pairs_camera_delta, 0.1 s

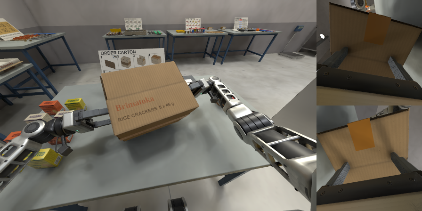R 105 -43 488, -88 34 -32, 18 -38 -91, 110. L -181 42 395, 94 -20 27, -18 38 91, 109. Base. Head -8 42. Camera 452, 0 -74 -67

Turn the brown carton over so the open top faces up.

R: position x=-2 y=+7 z=-7 rotation rx=+22.0 ry=-7.4 rz=+3.0 | L: position x=+9 y=+5 z=-6 rotation rx=+19.7 ry=-6.1 rz=+10.8 | base forward=+0 left=+0 turn_left=+0.0 | head pan=+0.1 tilt=+0.0
